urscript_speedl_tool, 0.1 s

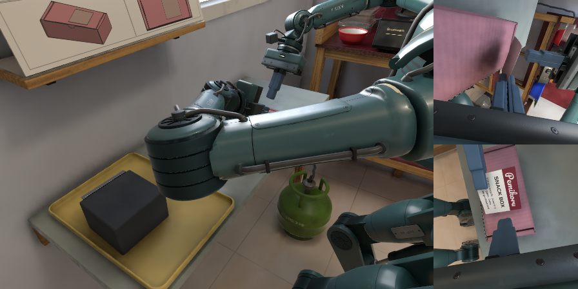R 151 365 765, -36 83 -43, -77 0 64, 0. L 118 371 684, 63 47 62, 32 -88 35, 0. Base. Camera 475, -1 58 82, 100 2 0

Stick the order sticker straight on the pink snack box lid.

speedl(in_tool([0.000, 0.000, 0.000, 0.00, 0.00, 0.00]), a=5) # right
rq_move(254) # right
speedl(in_tool([0.004, -0.001, 0.017, 0.12, -0.01, -0.03]), a=5) # left
rq_move(255) # left
set_base([0.000, 0.000, 0.00])
